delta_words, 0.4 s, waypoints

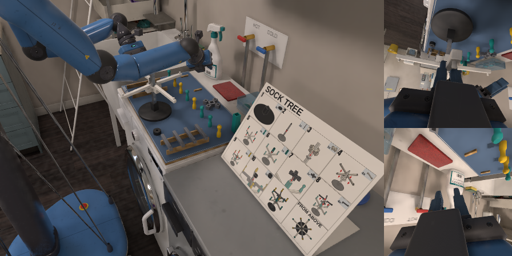R 59 550 1118, 32 64 70, -94 27 18, 26. L -195 549 1058, 45 72 -53, 76 0 65, 11. Base. Camera 1570, 0 62 79, 100 0 0

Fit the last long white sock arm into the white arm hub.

R right 0 L down 12 tipaway 0 close 11 B500500500
